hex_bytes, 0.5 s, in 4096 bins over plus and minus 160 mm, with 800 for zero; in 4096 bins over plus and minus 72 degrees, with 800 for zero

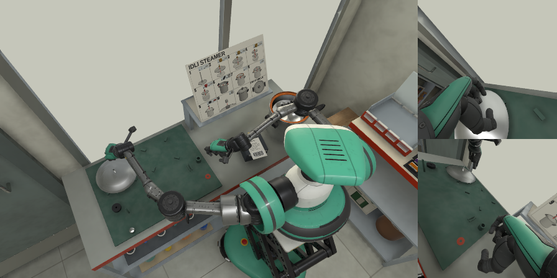R 30 1120 604, -6 99 -10, -83 1 55, 23, tips 16 20 106, 16 73 107, 6 43 74, -10 40 66, -21 39 60. L -434 1144 642, 6 98 17, 95 0 -32, 19, tips 17 -23 107, 17 -71 108, 6 -43 75, -10 -40 66, -21 -39 60. Base. Camera 1252, 0 84 54, 100 0 0

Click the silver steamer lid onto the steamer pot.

803803801800800800C088008008008008008008008008008008008008008008008028057FE800800800CF180080080080080080080080080080080080080080080083E90B87A
